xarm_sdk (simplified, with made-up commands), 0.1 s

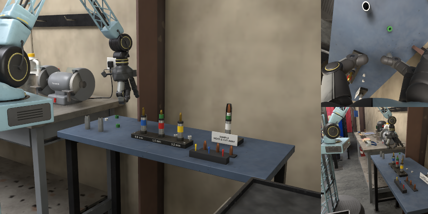R 638 91 141, 4 -5 -100, 80 60 0, 29, tips 0 -27 158, 30 125 157, 0 25 160, -30 123 159. Camera -339 -1160 449, 68 70 -20, 72 -69 0
arm.set_servo_cartesian([637.7, 90.8, 140.8, 180.0, 3.4, 126.5])
arm.set_gripper_position(164)
arm.move_thumb(0.0, -27.4, 158.3)
arm.move_index(30.3, 124.8, 156.9)
arm.move_middle(0.0, 25.2, 160.2)
arm.move_ring(-30.3, 122.7, 158.9)

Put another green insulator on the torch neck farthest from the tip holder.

arm.set_servo_cartesian([645.4, 127.0, 127.4, 179.7, 2.5, 127.1])
arm.set_gripper_position(166)
arm.move_thumb(0.0, -27.3, 158.4)
arm.move_index(30.3, 124.8, 157.1)
arm.move_middle(0.0, 25.4, 160.5)
arm.move_ring(-30.3, 125.3, 156.3)
